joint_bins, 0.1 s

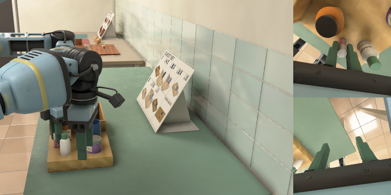R joints 120 52 -84 98 93 -98 53, 522 -300 1006, 1 0 -100, -13 -99 0, 59. L joints 116 19 -101 113 -94 80 -49, 392 31 878, 0 1 -100, 60 -80 -1, 19. Torso joints 417. Base. Camera 598 -1041 1391, 9 94 -33, 100 -9 2

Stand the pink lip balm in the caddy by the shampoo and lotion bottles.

128 128 128 128 128 128 128 137 127 128 127 128 127 127 128 26 128 128 128 128
